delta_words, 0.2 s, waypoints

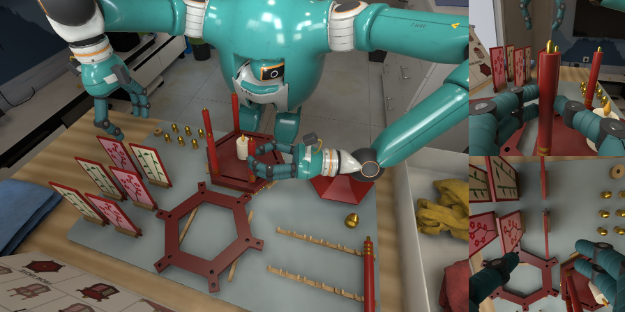R -248 320 401, 0 100 0, 33 0 95, 60, tips 0 -39 145, 12 38 147, -12 38 147. L 19 417 368, -98 5 19, 19 0 98, 11, tips 0 15 144, 12 -14 146, -12 -14 146. Base. Camera 1340, -5 74 67, 100 7 0

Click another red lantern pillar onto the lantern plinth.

R right 0 open 1t500500500i500500500m500500500 L down 2 close 11t500475487i500520491m500520491 B500500500
